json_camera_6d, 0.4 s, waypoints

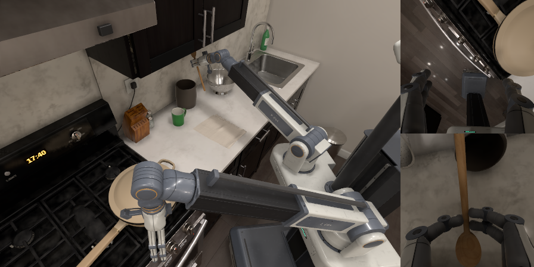R -33 -439 1362, -60 -12 79, -74 46 -49, 6, tips 0 -14 129, 12 9 130, -12 9 130. L -117 278 641, -2 72 69, -11 -69 72, 126, tips 0 75 145, 12 -74 147, -12 -74 147. Camera 952, 2 -72 -69
{"right": {"position": [-0.033, -0.439, 1.362], "rotation": [0.301, 0.879, 0.368, -0.740, 0.459, -0.491], "gripper": 0.006, "thumb": [0.000, -0.014, 0.129], "index": [0.012, 0.009, 0.130], "middle": [-0.012, 0.009, 0.130]}, "left": {"position": [-0.117, 0.278, 0.641], "rotation": [-0.994, 0.059, -0.091, -0.106, -0.690, 0.716], "gripper": 0.126, "thumb": [0.000, 0.075, 0.145], "index": [0.012, -0.074, 0.147], "middle": [-0.012, -0.074, 0.147]}}

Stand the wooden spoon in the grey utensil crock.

{"right": {"position": [-0.101, -0.475, 1.357], "rotation": [0.124, 0.811, 0.572, -0.737, 0.461, -0.494], "gripper": 0.000, "thumb": [0.000, -0.009, 0.127], "index": [0.012, 0.003, 0.127], "middle": [-0.012, 0.005, 0.128]}, "left": {"position": [-0.117, 0.278, 0.641], "rotation": [-0.994, 0.059, -0.090, -0.106, -0.691, 0.715], "gripper": 0.126, "thumb": [0.000, 0.075, 0.145], "index": [0.012, -0.074, 0.147], "middle": [-0.012, -0.074, 0.147]}}
